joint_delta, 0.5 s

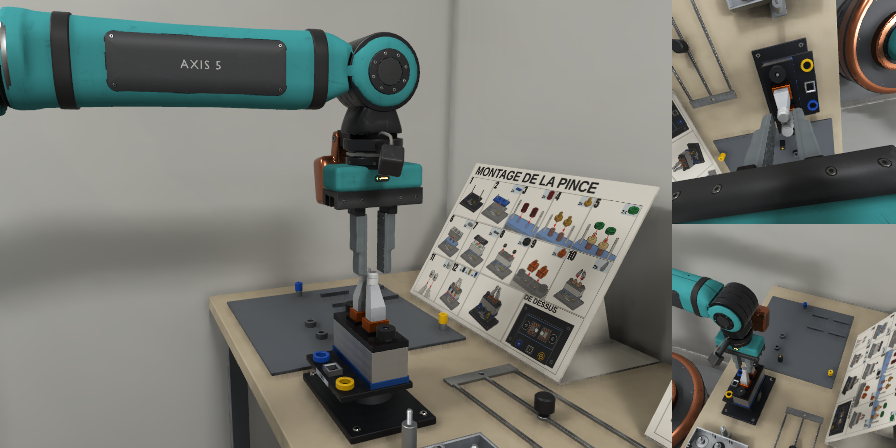R joints 13 -4 95 0 89 -94, 600 -127 186, 0 0 -100, -99 17 0, 22. Camera 221 -653 364, 52 83 -19, 85 -53 -1

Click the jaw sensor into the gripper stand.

R404527478499496623505
